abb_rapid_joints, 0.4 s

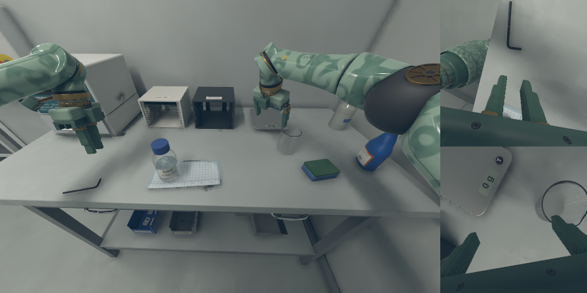R joints 118 8 -113 45 -115 102 -129, 696 -176 1024, 23 -26 -94, -75 -66 0, 107. L joints 116 55 -97 80 160 -141 -2, 503 382 1022, -25 -3 -97, 96 11 -26, 22. Torso joints 258. Camera 185 3 1302, 76 2 -64, 3 -100 0
T_ROB_R: MoveAbsJ [118.2,7.9,-113.3,45.0,-115.4,102.4,-129.2], vmax, fine, tool0;
T_ROB_R: g_MoveTo 107.1;
T_ROB_L: MoveAbsJ [116.1,55.4,-96.7,80.3,160.4,-141.1,-2.0], vmax, fine, tool0;
T_ROB_L: g_MoveTo 21.6;
Set_torso [258.0];

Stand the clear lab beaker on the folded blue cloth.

T_ROB_R: MoveAbsJ [119.3,10.2,-115.1,48.5,-116.3,106.6,-118.9], vmax, fine, tool0;
